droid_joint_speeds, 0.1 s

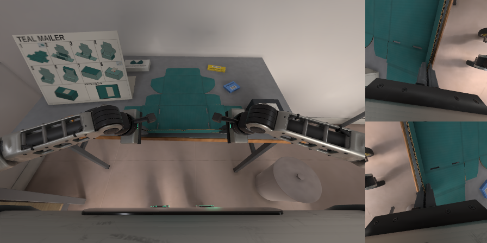R joints 37 54 -67 125 38 -70 -25, 381 -162 52, 36 17 -92, 93 1 37, 2. L joints 36 52 -67 125 36 -72 -23, 379 151 52, 37 -17 -91, -93 -1 -37, 2. Torso joints 459. Base. Head 0 56. Camera 111 0 520, 56 0 -83, 0 -100 0

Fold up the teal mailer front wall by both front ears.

[0.30, -0.20, 0.07, -0.40, 0.80, -0.32, -0.33, 1.00, 0.30, -0.24, 0.08, -0.44, 0.79, -0.35, -0.28, 1.00, 0.000, 0.000, 0.000, 0.00, 0.00, 0.00]
